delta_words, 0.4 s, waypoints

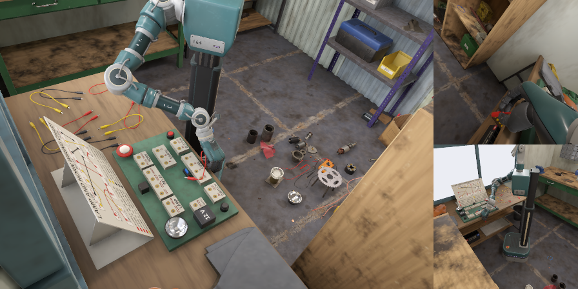R 121 1032 803, -11 99 -13, 78 0 -63, 5, tips 15 36 124, 24 56 125, 6 56 125, -10 40 66, -21 39 60. Base. Camera 1791, 10 74 67, 99 -14 0

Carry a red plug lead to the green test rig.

R up 1 close 5t500504500i500491499m500492500l500500500 B500500499
